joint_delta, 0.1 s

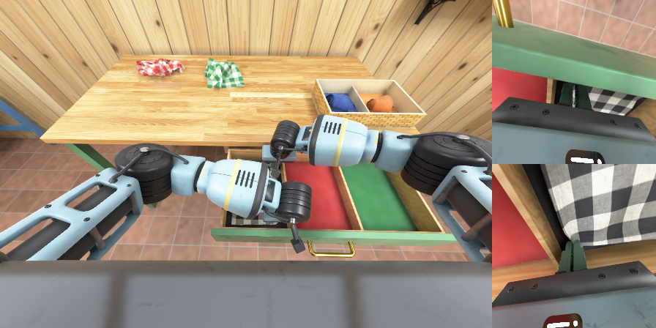R joints 105 24 -99 85 -115 69 -112, 578 -111 706, 22 0 -98, 2 100 1, 2. L joints 100 -4 -102 95 -119 83 -78, 365 -104 704, 12 0 -99, 2 100 0, 6. Torso joints 356. Base. Head 0 55. Camera 203 0 1246, 57 0 -82, 0 -100 0

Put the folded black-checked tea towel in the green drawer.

R500498500499500502503515 L502502502505502502501511
